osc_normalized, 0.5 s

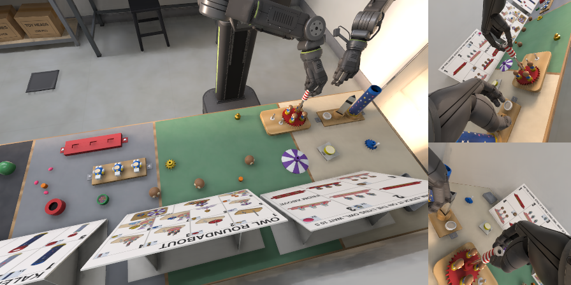R 546 52 183, 3 -1 -100, 96 28 2, 12, tips 12 26 104, 19 49 105, 6 51 106, -9 36 47, -18 35 43. L 486 209 150, 0 0 -100, -86 51 -1, 26, tips 13 -20 105, 20 -58 105, 5 -59 105, -9 -34 55, -18 -34 49. Base. Camera 977 -424 726, -48 14 -87, 24 97 3

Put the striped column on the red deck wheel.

[0.001, 0.004, -0.079, 0.000, 0.000, 0.000, 0.99, 0.000, 0.000, 0.000, 0.000, 0.000, 0.000, 0.000, 0.000, 0.000, 0.000, 0.000, 0.000, 0.000, 0.000, 0.000, 0.000, 0.000, 0.000, 0.000, 0.000, 0.000, 0.34, 0.000, 0.000, 0.000, 0.000, 0.000, 0.000, 0.000, 0.000, 0.000, 0.000, 0.000, 0.000, 0.000, 0.000, 0.000, 0.000, 0.000, 0.000]
